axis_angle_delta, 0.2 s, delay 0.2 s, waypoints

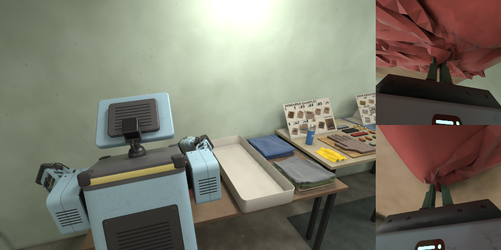R 653 -219 16, 20 0 -98, 0 100 0, 15. L 434 211 48, 48 0 -88, 0 100 0, 7. Base. Camera -570 -117 906, 91 -13 -40, -19 -98 -9

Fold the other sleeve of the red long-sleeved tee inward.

right position: 0.0 0.0 0.0; rotation: -0.99 0.16 0.04 0.4; gripper: 1.0
left rotation: 0.63 0.77 0.05 0.6; gripper: 0.8
base: -0.1 0.0 0.0
